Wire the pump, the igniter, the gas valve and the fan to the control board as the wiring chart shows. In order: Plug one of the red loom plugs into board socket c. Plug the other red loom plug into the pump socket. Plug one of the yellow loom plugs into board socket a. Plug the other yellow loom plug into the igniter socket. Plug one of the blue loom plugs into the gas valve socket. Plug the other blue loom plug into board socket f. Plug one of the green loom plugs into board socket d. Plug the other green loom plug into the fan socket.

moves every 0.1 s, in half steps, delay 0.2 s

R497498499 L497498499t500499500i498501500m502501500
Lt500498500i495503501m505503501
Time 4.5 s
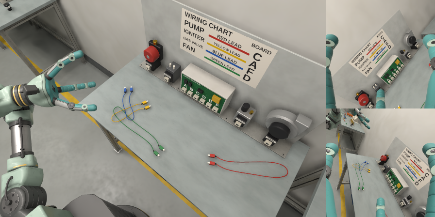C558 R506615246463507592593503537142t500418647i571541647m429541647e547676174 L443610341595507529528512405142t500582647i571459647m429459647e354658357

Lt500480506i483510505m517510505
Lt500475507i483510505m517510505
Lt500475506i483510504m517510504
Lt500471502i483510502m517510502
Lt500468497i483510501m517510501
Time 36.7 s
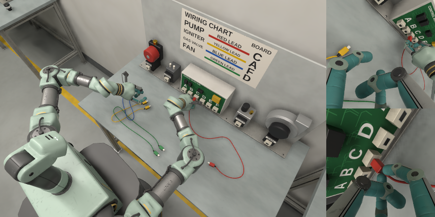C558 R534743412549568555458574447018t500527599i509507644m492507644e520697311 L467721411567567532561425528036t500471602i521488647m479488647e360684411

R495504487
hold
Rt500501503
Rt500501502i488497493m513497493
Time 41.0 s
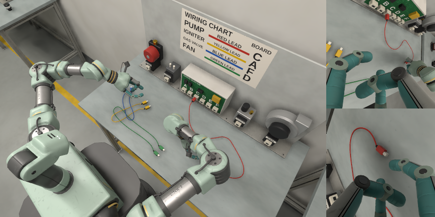C558 R541741332559573465437568537036t500528602i522512646m479512646e537670296 L467704405577564502564423507036t500471602i521488647m479488647e352676409

hold
hold
hold
hold
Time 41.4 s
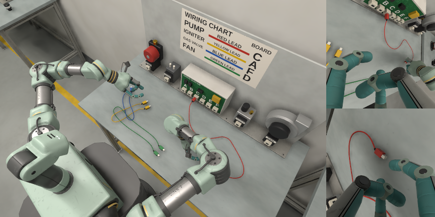C558 R540741332558573464438568538036t500528602i522512646m479512646e537669296 L467704405577564501564423506036t500471602i521488647m479488647e352676409

R521508483500498500500e516526476
R546520469
R566538456500494500500
R572554454
R557560460502494499500
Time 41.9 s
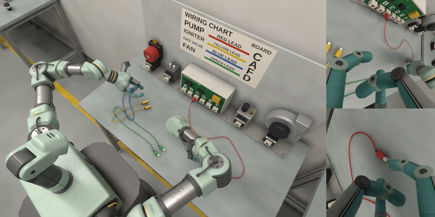C558 R544743330558573464437568538036t500528602i522512646m479512646e539672294 L467704405577564502564423506036t500471602i521488647m479488647e352676409

R540558471 L498498496
R521540483
hold
hold
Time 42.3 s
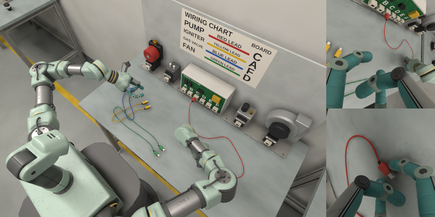C558 R553752324559573466436568536036t500528602i522512646m479512646e543681284 L467704405577564502564423506036t500471602i521488647m479488647e352676409

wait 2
Ri499501501m500501501
Ri498501501
Ri498502501m499502501
R499500498i498503501m499502501
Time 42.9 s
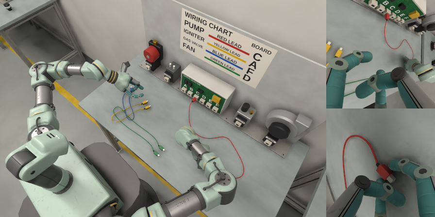C558 R554754324560573467437568536035t500528602i521512647m479512647e544684283 L467704405577564502564423506036t500471602i521488647m479488647e352676409

Rm499503501
Ri500504500
Ri502505500m498503500
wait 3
Ri493495501m507496501
hold
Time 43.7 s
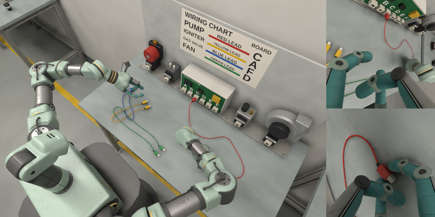C558 R554754324560573467437568536035t500528602i520512646m479513646e544684283 L467704405577564501564423506036t500471602i521488647m479488647e352676409

Ri494496501
Rm504498500
Ri498499500m503498500
Ri497498500m504498500
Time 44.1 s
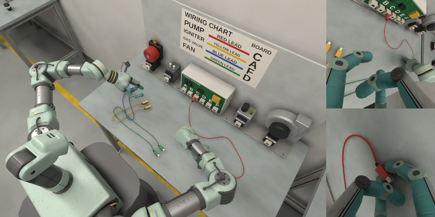C558 R554754324560573467437568536026t500528602i515508648m485509647e543684283 L467704405577564501564423506036t500471602i521488647m479488647e352676409

Ri496498500m504498500
Ri495497500m505498500
hold
Ri494498499
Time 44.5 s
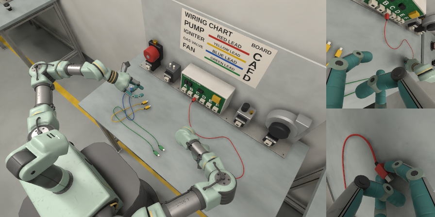C558 R554754324560573467437568536025t500528602i515507649m486507648e543684283 L467704405577564502564423506036t500471602i521488647m479488647e352676409

Ri494498499
hold
hold
R486466512 L503498497
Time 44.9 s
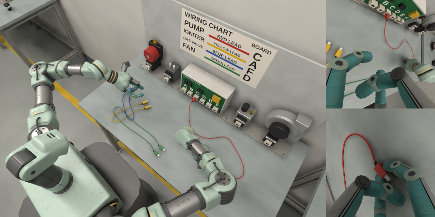C558 R554754324560573467437568536024t500528602i514506650m486507649e543684283 L467704405577564502564423506036t500471602i521488647m479488647e352676409

R470436527500504504500 L505498496
R441424541504520520500e483434548 L507500495
R416434547509540539500e480444547 L505500496
R397454548514556555500e481468542 L506502498
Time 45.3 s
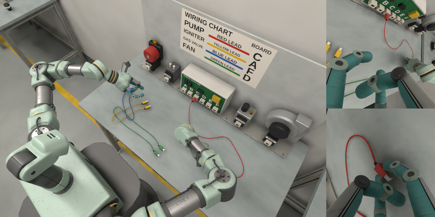C558 R550748327557574466436567538023t500528602i514505650m485507649e542678287 L468704405577564501564423506036t500471602i521488647m479488647e353676409

R385468553516564565500e482484535 L507500497
R383478558516568567500
R382486565515570569500 L507502495
R382486571517570569500 L507502495
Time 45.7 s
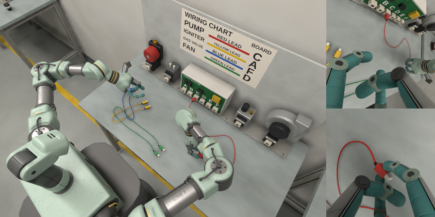C558 R535743334526588459434547559023t500528602i514505650m485507649e540673291 L468705405577564501564423506036t500471602i521488647m479488647e353676410

R383484580517568569500 L507502497
R387482584517568569500 L507502497
R392480591517568569500 L507502495
R400476594517570569500 L507502495
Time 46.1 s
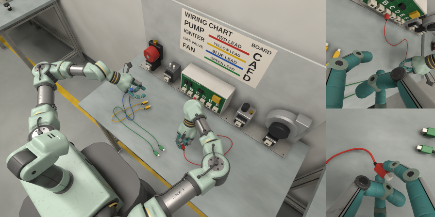C558 R513741347473591468452516586023t500528602i514505650m485507649e537677296 L470706405577564501564423506036t500471602i521488647m479488647e355677410

R406472598516570567500 L507502495
R414468602516570567500e485592500 L507500495
R422464605516570567500e477614496 L505500496
R433462607517570569500e469628493 L505500496
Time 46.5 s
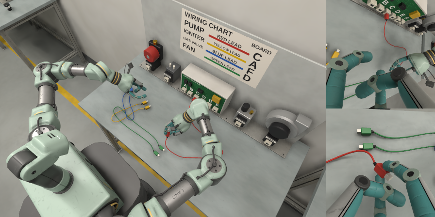C558 R497736363435576493485496599023t500528602i514505650m485507649e536686297 L471706405577564501564423506036t500471602i521488647m479488647e356677410

R444460607517570569500e464626491 L506500498
R459458605517570569500e462614487 L506500498
R470456601517570569500e462606485 L505500496
R483454596516570567500 L505500496
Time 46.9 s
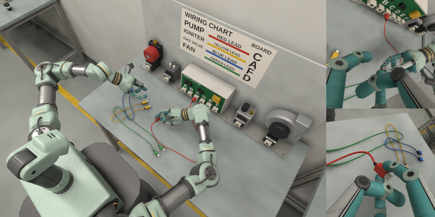C558 R486730382416547526524490597023t500528602i514505650m485507649e531705296 L471707405577564501564423506036t500471602i521488647m479488647e357678411

R495454588517568564500 L505502496
R507460571514560557500 L505502496
R513466553512548547500 L505500496
R513478532508532529500
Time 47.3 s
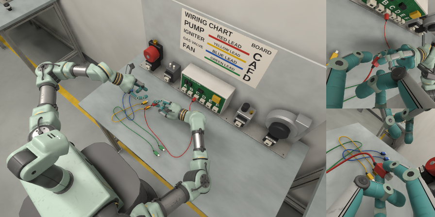C558 R484723396418518555555496583023t500528602i514505650m485507649e527715293 L472707405577564501564423506036t500471602i521488647m479488647e357678411

R508486514506518515500 L503498497
hold
hold
hold
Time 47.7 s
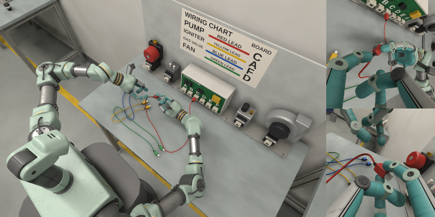C558 R486719402428503569569503572023t500528602i514505650m485507649e523724291 L473708405577564501564423506036t500471602i521488647m479488647e358678411

hold
hold
hold
R498496496
hold
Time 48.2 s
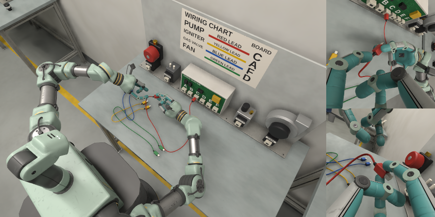C558 R486719402428503569569503572023t500528602i514505650m485507649e523724291 L473708405577564501564423506036t500471602i521488647m479488647e358678411

hold
R498496496 L522520495507498495500
L543540495513498490500
R498496496 L561556495513500488500
L561552497509500490500
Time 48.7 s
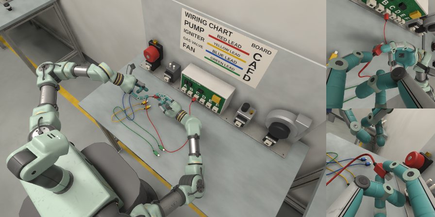C558 R486719402428503569569502572023t500528602i514505650m485507649e523724291 L473708405577564502564423506036t500471602i521488647m479488647e358678411

L545536499
L525518498503500497500
hold
hold
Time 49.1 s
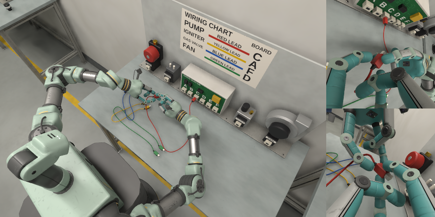C558 R486719402428503569569503572023t500528602i514505650m485507649e523724291 L482716405580560505560420502036t500471602i521488647m479488647e365685412

hold
hold
Li492505500m508504500
Li488507496m512507496
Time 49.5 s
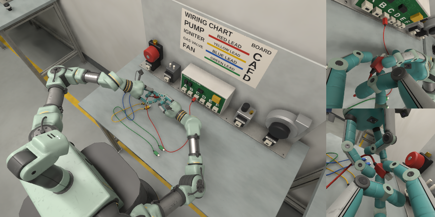C558 R486719402428503569569502572023t500528602i514505650m485507649e523724291 L483717405580559506559419501036t500471602i521488647m479488647e366686412

Li488507496m512507496
Li487507494m513508494
Li487507494m514507493
Li486506493m514506492
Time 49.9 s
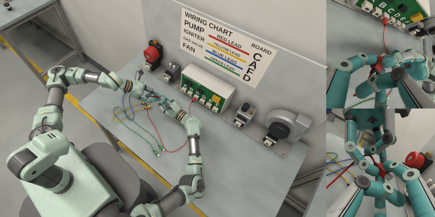C558 R486719402428503569569502572023t500528602i514505650m485507649e523724291 L483717405580559506559419501025t500471602i514493645m485492646e366686412

Li487504493m514505493
Lm514504493
hold
Li487502494
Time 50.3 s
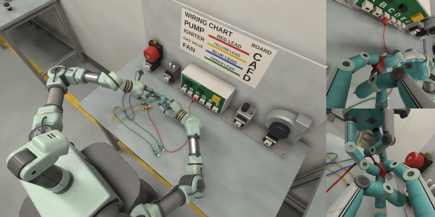C558 R486719402428502569569502572023t500528602i515505650m486507649e523724291 L483718405580559506559419501022t500471602i513496645m486495645e366686412

hold
hold
hold
hold
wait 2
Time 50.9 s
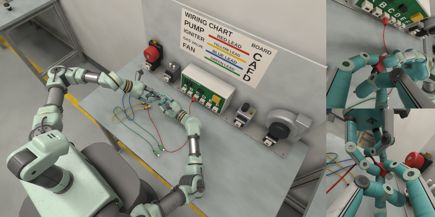C558 R486719402428502569569502572024t500528602i515505650m486507649e523724291 L483717405580559506559419501022t500471602i513495645m486495645e366686412

Ri502501500m497502500
Ri509505500m491505500
Ri507504499m492504499
Ri507505499m494504500
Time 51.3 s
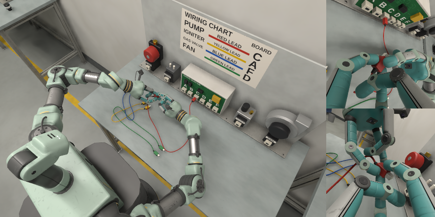C558 R486719402428502569569502572025t500528602i516505650m486508649e523724291 L483717405580559506559419501022t500471602i513495645m486495645e366686412

Ri503503500m499500500
Ri500502499m500500499 L498498496
Ri498502498m500500499
Rm500501498
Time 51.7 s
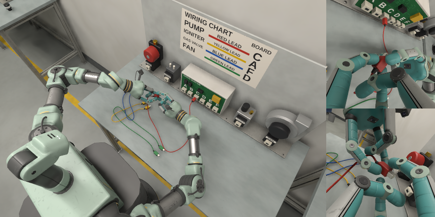C558 R486719402428503569569502572035t500528602i523510650m479511649e523724291 L483717405581559506559419501022t500471602i513496645m486495645e366686412

Rm499501499
Ri500501499
hold
hold
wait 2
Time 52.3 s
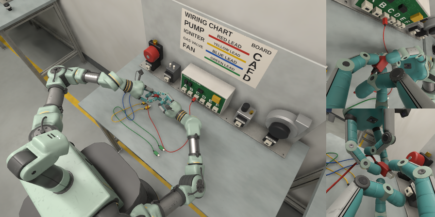C558 R486719402428503569569502572035t500528602i521512647m479512647e523724291 L483717405580559506559419501022t500471602i513496645m486495645e366686412

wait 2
R535496464
R573496429 L496498502
R611498395501500497500 L481502523500498500500
R620500380504496490500e545502413 L465510551501492502500
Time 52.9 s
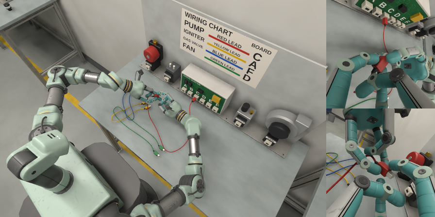C558 R488719400428503569569502572035t500528602i521512647m479512647e525724288 L483717405580559506559419501022t500471602i513496645m486495645e366686412

R597506387515486468500 L448524586499478503500
R564510403525476445500 L437536612499462503500
R535518421533466426500 L433546628497448503500
R520522433536462419500 L433550633497442503500
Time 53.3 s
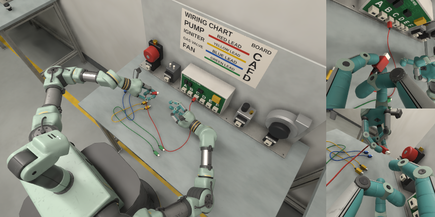C558 R504720385427505568568498573035t500528602i521512647m479512647e530725277 L479719411580560508560420503022t500471602i513496645m486495645e362686411

R515524442537458416500 L434554635497438503500
R515524446537458416500 L434558635497436503500
R515524451537456416500 L437558633497434503500
R516526455536454414500 L441560632497436503500
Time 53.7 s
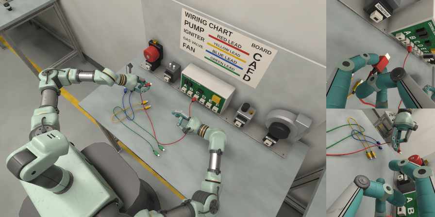C558 R508724373421527556541456580035t500528602i521512647m479512647e535719273 L468728435572562532557421524022t500471602i513496645m486495645e355688409

R518526460535452415500 L454560631497440503500
R520524464533452416500 L468556628499448503500
R523522467531450416500 L487546611499464503500
R525520471529450417500 L501534588
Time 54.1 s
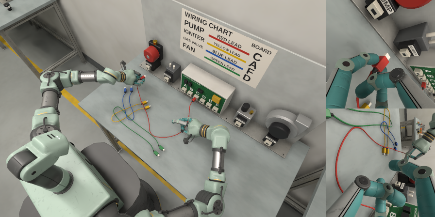C558 R511729367426549546502433574035t500528602i521512647m479512647e538715273 L459737454559563550548423541022t500471602i513496645m486495645e356691409

R528518474527448418500e512470504 L507518553
R530514477525448417500
R532510478523448417500
R534506482520446416500 L500496500
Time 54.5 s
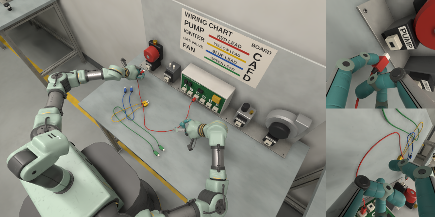C558 R515733362442572538453432557035t500528602i521512647m479512647e540712273 L458744470550565558542424549022t500471602i513496645m486495645e363695410

R537502485517446415500
R539498489513446415500
R539492491510448414500
R540488492509448415500
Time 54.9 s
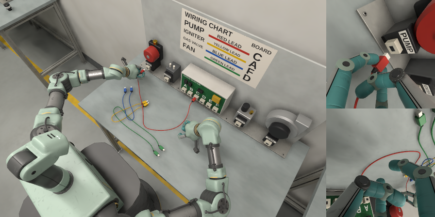C558 R521735359468588535415457531035t500528602i521512647m479512647e541708273 L458744471550564558542424549022t500471602i513496645m486495645e364695410

R541482494506448413500e499494513
R542476496503448412500e497496514
R540470497499452412500e496496517
R538462498496454411500e496494517
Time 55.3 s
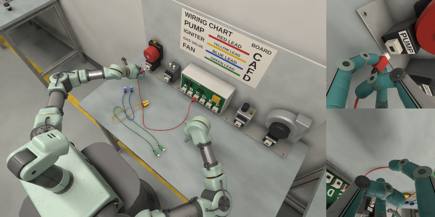C558 R528735358501594535400500503035t500528602i521512647m479512647e542705274 L458744471550564558542424549022t500471602i513496645m486495645e364695410

R536456498494458410500
R534452499492460411500
R529452497491468419500
R524458497490474433500
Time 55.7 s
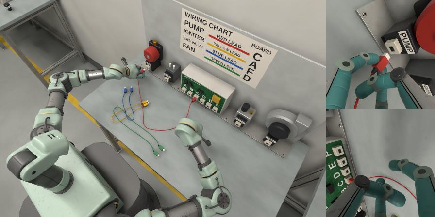C558 R535730359534586539413545477035t500528602i521512647m479512647e541704276 L458744471550564558542424549022t500471602i513496645m486495645e364695410

R516470496493484455500 L500496496
hold
hold
R500494496
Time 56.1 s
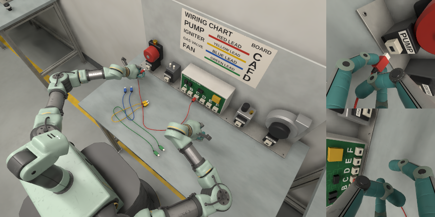C558 R540723359558569542441572463035t500528602i521512647m479512647e542703277 L458744471550564558542424549022t500471602i513496645m486495645e364695410

hold
hold
L509500507499498507500
L519502514497498514500
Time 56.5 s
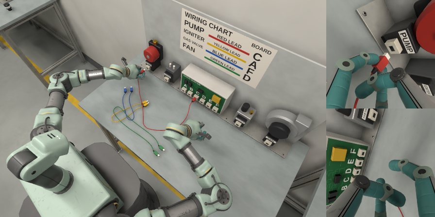C558 R541722359561567542445574461035t500528602i521512647m479512647e542702277 L458744471550564558542424549022t500471602i513496645m486496645e364695410

L525500518
L521498515
L515496511
L510496509
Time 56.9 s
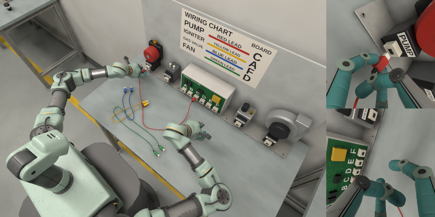C558 R541722359560567542445574461035t500528602i521512647m479512647e542702277 L461745473546568558546427550022t500471602i513496645m486496645e368695411

L507496508
L507496508
L509496507
L510496509
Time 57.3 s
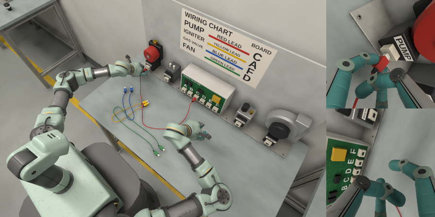C558 R541722359560567542445574461035t500528602i521512647m479512647e542702277 L462745475545568558546427551022t500471602i513496645m486495645e372695412

L509496507
hold
hold
hold
